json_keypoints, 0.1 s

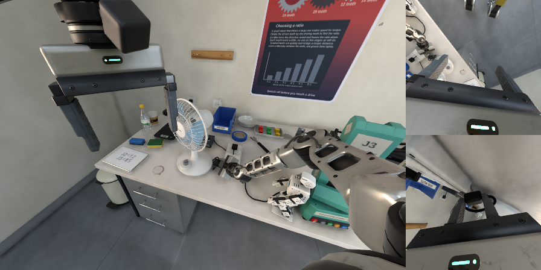R 582 -369 36, 86 -1 -51, -35 71 -61, 39. L 340 -28 483, 0 0 -100, 0 100 0, 110. Camera 119 -39 608, 74 -37 -56, -44 -90 0
{"right": {"points": [478.7, -367.9, 97.5, 592.4, -390.0, 54.4, 571.7, -347.9, 18.6]}, "left": {"points": [340.4, -28.3, 603.4, 340.3, 36.7, 483.4, 340.5, -93.3, 483.4]}}

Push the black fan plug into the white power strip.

{"right": {"points": [482.3, -360.8, 106.4, 590.4, -383.6, 53.6, 572.6, -348.2, 24.7]}, "left": {"points": [340.3, -28.3, 603.3, 340.3, 36.7, 483.3, 340.4, -93.3, 483.3]}}
